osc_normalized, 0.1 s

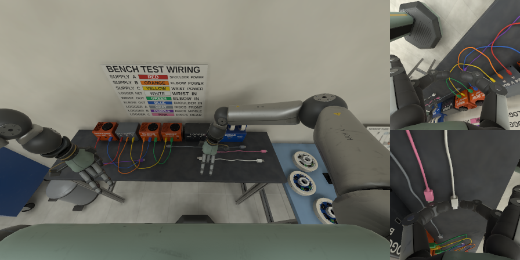R 476 -56 31, -5 17 -98, -100 3 6, 17, tips 0 -18 128, 23 103 129, 0 16 130, -23 102 129. L 354 400 161, 5 -18 -98, 82 57 -6, 16, tips 0 18 129, 23 -102 130, 0 -16 130, -23 -103 129. Base. Head 0 51. Camera 130 2 702, 63 0 -78, 0 -100 0

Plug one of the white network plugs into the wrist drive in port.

[-0.004, 0.004, -0.058, 0.004, 0.004, -0.006, 0.74, 0.000, 0.000, 0.000, 0.000, 0.000, 0.000, 0.000, 0.000, 0.000, 0.000, 0.000, 0.000, 0.000, 0.000, 0.000, 0.000, 0.000, 0.000, 0.75, 0.000, 0.000, 0.000, 0.000, 0.000, 0.000, 0.000, 0.000, 0.000, 0.000, 0.000, 0.000, 0.000, 0.000, 0.000, 0.000, 0.000]
